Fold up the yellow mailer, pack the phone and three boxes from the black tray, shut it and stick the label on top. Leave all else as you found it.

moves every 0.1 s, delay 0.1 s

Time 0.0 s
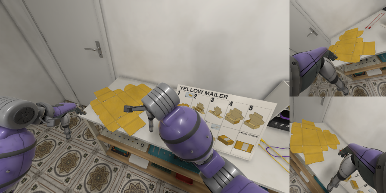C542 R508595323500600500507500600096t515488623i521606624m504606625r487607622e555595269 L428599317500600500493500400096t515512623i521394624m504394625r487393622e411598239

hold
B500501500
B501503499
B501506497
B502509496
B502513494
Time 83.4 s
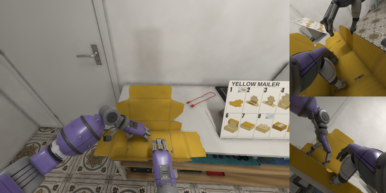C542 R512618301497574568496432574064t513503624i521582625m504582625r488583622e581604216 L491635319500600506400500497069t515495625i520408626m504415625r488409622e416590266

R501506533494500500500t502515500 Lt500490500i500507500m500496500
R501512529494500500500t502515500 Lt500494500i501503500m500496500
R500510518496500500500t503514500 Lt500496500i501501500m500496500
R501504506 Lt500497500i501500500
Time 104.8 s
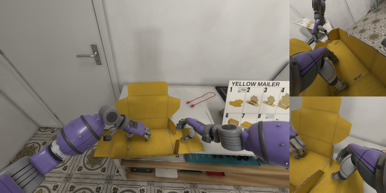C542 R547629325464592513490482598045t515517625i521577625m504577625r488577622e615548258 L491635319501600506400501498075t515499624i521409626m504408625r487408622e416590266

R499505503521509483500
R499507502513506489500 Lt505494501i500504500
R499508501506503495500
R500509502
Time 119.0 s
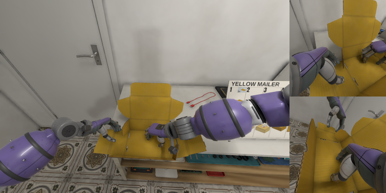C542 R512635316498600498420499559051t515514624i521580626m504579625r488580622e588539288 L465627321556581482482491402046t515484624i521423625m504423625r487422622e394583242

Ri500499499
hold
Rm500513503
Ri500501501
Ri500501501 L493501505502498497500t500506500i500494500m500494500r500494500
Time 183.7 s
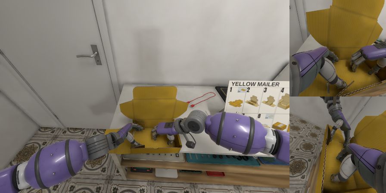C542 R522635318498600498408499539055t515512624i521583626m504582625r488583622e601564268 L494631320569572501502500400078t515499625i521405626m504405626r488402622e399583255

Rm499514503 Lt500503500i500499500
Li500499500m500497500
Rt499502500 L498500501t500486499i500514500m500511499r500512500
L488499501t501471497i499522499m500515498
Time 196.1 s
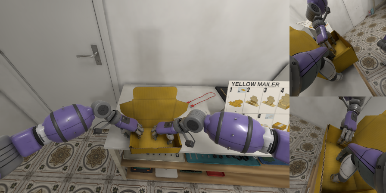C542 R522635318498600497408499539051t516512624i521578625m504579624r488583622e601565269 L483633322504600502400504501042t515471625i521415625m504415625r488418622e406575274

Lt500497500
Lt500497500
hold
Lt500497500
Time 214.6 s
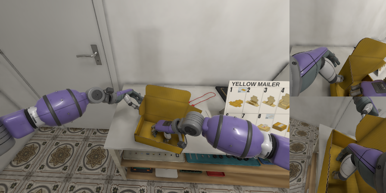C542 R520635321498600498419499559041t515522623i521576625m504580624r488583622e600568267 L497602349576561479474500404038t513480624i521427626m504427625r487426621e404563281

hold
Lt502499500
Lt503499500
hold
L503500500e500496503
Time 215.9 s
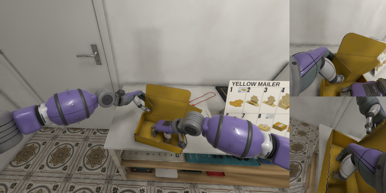C542 R520635321498600498419499559041t515522623i521576625m504580624r488583622e600568267 L507602346576561479474500404038t516480624i521427626m504427625r487426621e408561284

hold
L500501501t501499500
Lt499500500i500506500m500505500r500505500
L501501502
L502501503i500507500m500505500r500505500
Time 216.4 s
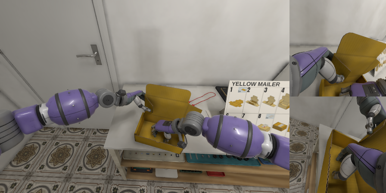C542 R521635321498600498419499559041t515522623i521576625m504580624r488583622e600568267 L507602346576561479474500404035t515481624i521431626m504431625r487430621e408562285

L502501504i500507500m500505500r500505500
L502501504i500507500m500505500r500505500
L502501504i500507500m500505500r500505500
L502502504i500507500m500505500r500505500
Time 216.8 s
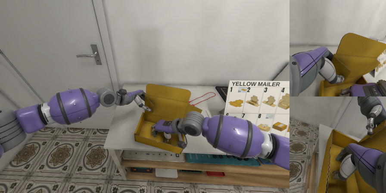C542 R521635321498600498419499559041t515522623i521576625m504580624r488583622e600568267 L508602347576561479474500404029t515482625i521440626m504436625r487436621e409562285

L501502504i500507500m500505500r500505500
Li500507499m500505500r500505500
L501502503i500502499m500505500r500505500
Lm500505500r500505500
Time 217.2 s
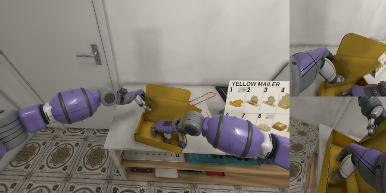C542 R520635321498600498419499559041t515522623i521576625m504580624r488583622e600568267 L508602348576561479474500404024t515483625i522445626m504443626r487442622e410562286

L501501502m500506500r500505500
Lm500506500r500505500
Lt500487498i499505498m500501498r500505500
Lt501477495i499510496m500503497r501504499
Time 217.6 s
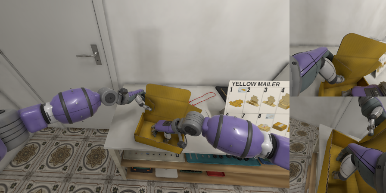C542 R520635321498600498419499559041t515522623i521576625m504580624r488583622e600568267 L508602348576561479474500403020t515481624i521446625m504447626r487447622e410562286

Lt502469492i499514494m500505496r501505498
Lt502479494i499512495r501506497
Lt501489497i499511496m500505498
Lt501486496i498513495m500506498r501506497
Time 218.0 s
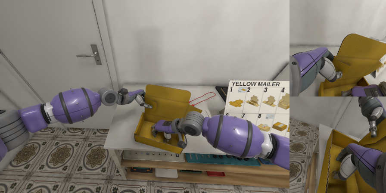C542 R520635321498600498419499559041t515522623i521576625m504580624r488583622e600568267 L508602348576561479474500404004t515468623i521450624m504449624r487449621e410562286

Lt502483495i498514494m501506498r501506497
Lt503479493i498514494
Lm501505497
Lt503476492i498517493m500508497
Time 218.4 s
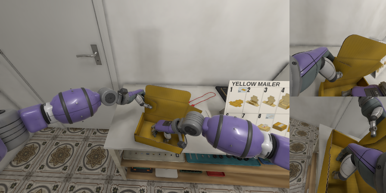C542 R520635321498600498419499559041t515522623i521576625m504580624r488583622e600568267 L508602348576561479474500404003t515469623i521452624m505451624r488450621e410562286

L500501501
hold
hold
Rt500495501i500498500m500495501r500492500 L500502501t503479493i499512494m501506497r501503499
Rt501505500i500493500m500492501 L498502500t501492498i500505498m500502499r500501500
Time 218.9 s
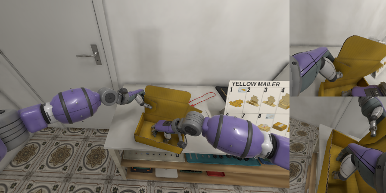C542 R520635321498600498419499559041t515522623i521576625m504580624r488583622e600568267 L508602348576561479474500404003t515470624i520453624m504452625r488451621e410562286

Rt502520496i500485498m501488499 L491501499t500501500i499499500m500499500r500499500
R503514496t504534488i500478494m501485497 L484499499i497499500m500499500r500499500
Rt503532489i500485495 L478499500t499502499i499498500m500498499r500498499
Rt502517495i500497499m500495500 L477499499i500498500m500498499r500498499
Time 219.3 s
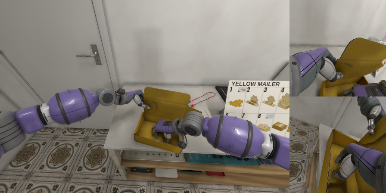C542 R520636321498600498419499558006t517542618i521557621m504568622r488574621e600568267 L504602348576561479474500404008t515473624i520451625m503449626r488448622e406562283

Rt498473508i500518504m499509504 L475500498t500503500i500495500m500495499r500496499e485495489
Rm499512505r499504501 L474500498t501508500i500483499m500488499r500491500
R503508497i500520505m499513506r499505501 L473500497500501501500t501512501i500476498m501483499r500486501
R502505497t498479504i500517504m499513505r500502500 L472501495501502502500t500514501i500473497m501481501r500483501
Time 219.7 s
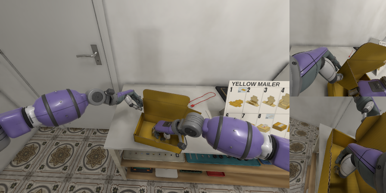C542 R520636321497600499419498559018t516534621i521566623m504568623r487574622e600568267 L493602347576562480474500403025t515479624i520438625m503440624r488442621e400561278

R501490497t498480503i500515503m500513504 L475501484505507506500t500513501i500482500m501481501r500481501
R499472497t499485502i501513502m500513504r500499500 L480503470509513511500t500507500i501493501m500488501
R498455498t500498501i500501500m500503501r500499500 L482504460512517514500t500502500r500490500
R501451496499501501500t500505500i500494499m500495498 L484504456512518515500t500498500
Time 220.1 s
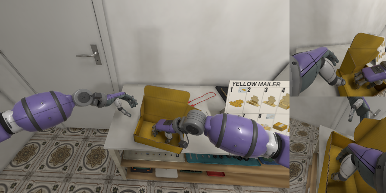C542 R521627319498600497419500559054t514512625i521582627m504582628r487575622e603564267 L483603337565572477461506408060t515492625i521416625m504419625r487421622e392557269

R512453495498506504500i500493499m500493498e519476491 L487505456512519516500t500497500
R524457493497511508500t500504499m500495498 L493506459513519516500t500497500
R534459492496516511500 L509506470513519516500e500493503
R539463491495519512500i500499500 L526506482512519516500e513501520
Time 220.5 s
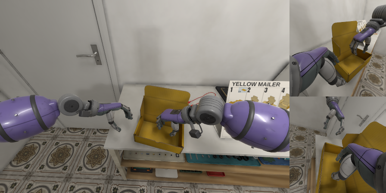C542 R527607317490599496427495568041t515519624i521575626m504575626r487575622e613554258 L477606319539589478436510424057t515489625i521417625m504418625r487418622e387553265

R541465493495520514500 L535506489513519516500e522506530
R541467496495520514500 L538506491513518516500
R536473504494521514500 L539505492512517515500
R530479513494522515500 L540506495511515512500
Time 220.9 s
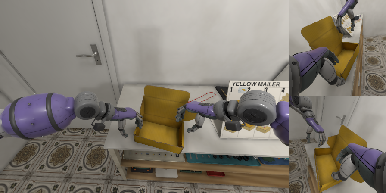C542 R544592314469595495452489587040t515519624i521574626m504575625r487575622e623544241 L491609314512599489416504446056t515489625i521417625m504418625r487418622e398556279

R529482519494523515500 L546509504507510508500
R529484522495523515500 L550510512
R527488525495522515500 L549511514
R524491530495521515500 L544514513e542510517
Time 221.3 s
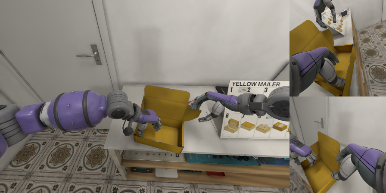C542 R555584323447585502487490599040t515519624i521574626m504575625r487575622e625542235 L511612317501600496410500457056t515489625i521417625m504418625r487418622e418562291

R519498539496520513500 L528523509501500500500e528510508
R516505546496520513500 L512534506
R512512542496517511500 L502540502
R510519532497513508500 L499537501
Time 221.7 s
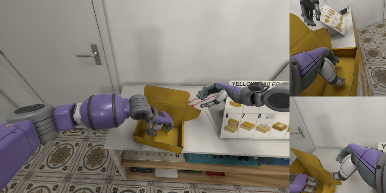C542 R563583341433573514517497598040t515519624i521574626m504575625r487575622e622546243 L521624321501600497410499457056t515489625i521417625m504418625r487418622e427568292

R505527516499508504500e495508510 L499530500
R501534503e497508504 L499524499
R499535498 L500519499
R498537498 L500517499
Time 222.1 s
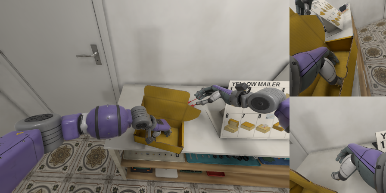C542 R565595347430569519527501596040t515519624i521574626m504575625r487575622e620551246 L521635321502600498410500457056t515489625i521417625m504419625r487418622e429572290

R499523500 L498517499
L497517498t500497500i500501500m500496501
R501501502 Lt500496500
Lt501495501i500500501m500494502
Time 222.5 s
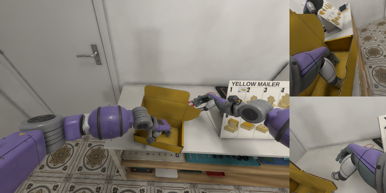C542 R564602346431569519527500596040t515519624i521574626m504575625r487575622e619553247 L522635322501600498410500457058t515492624i521418625m504421624r487418622e430572291

Lt501494501
L497517498m500493502
Lt501493500i500501500
R501501503 Lt501496500m500495501
Lt501492500i500504500m500499501
Lt501487499i500507499m500501500
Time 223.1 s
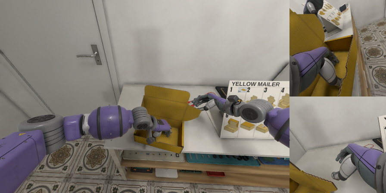C542 R564602347431569519527500596040t515519624i521574626m504575625r487575622e619553247 L522635322501600498410500457058t515492624i521418625m504421624r487418622e430572291

Lt501486499
Lt501487500i500506500
Lt501489500i500503500m500500501
R498501498 Lt501492500i500501500m500499501
R493501490500499500500 Lt501493500m500498501
R490501485 Lt500494500i500499500
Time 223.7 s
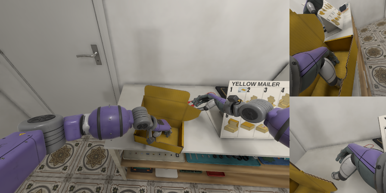C542 R564602346431570519527500596040t515519624i521574626m504575625r487575622e620553246 L522635322501600498410500457056t515492624i521421625m504421624r487418622e430572291

R490501483 Lt500495500
R491501483 Li500499501
R492501483
R491501484t501499501 Lt500496501i500498501m500497501
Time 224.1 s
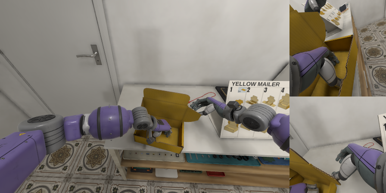C542 R560602338431570519526500597039t514521624i521574626m504575625r487575622e621552241 L522635322502600498410500457057t515493624i521421625m504421624r487418622e430573291

R488501486t501498501
R486501491t502496501
R483501497t503493501
R482501503t503492501
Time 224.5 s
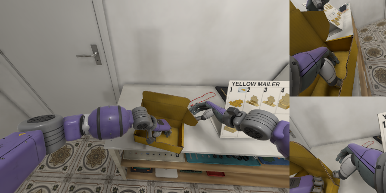C542 R555603333431570519526500597036t513524624i521574626m504575625r487575622e621554239 L522635322502600498410500457057t514493624i521421625m504421624r487418622e430572291

R482501507t504492501
R486501507t505493501
R493501505
hold
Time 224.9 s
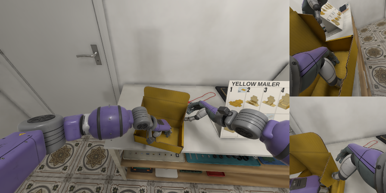C542 R549603334431570518526500597043t514517625i521574626m504575625r487575622e619557242 L522635322502600498410500457057t514492624i521421625m504420624r487418622e430572291

Lt501495500m500498501
Rt503500500 Li500498500
R496500502t503501500
R489499504
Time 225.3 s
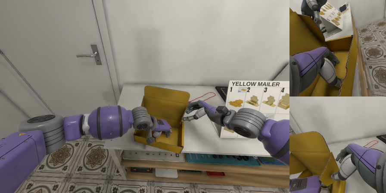C542 R548602334431570519526500597043t515516625i521574626m504575625r487575622e619558242 L522635322502600498410500457057t515492624i521421625m504420624r487418622e430573291

R484499505t503502500
R483498505t503502499 Lt501496501
R487498504
Rt502502499
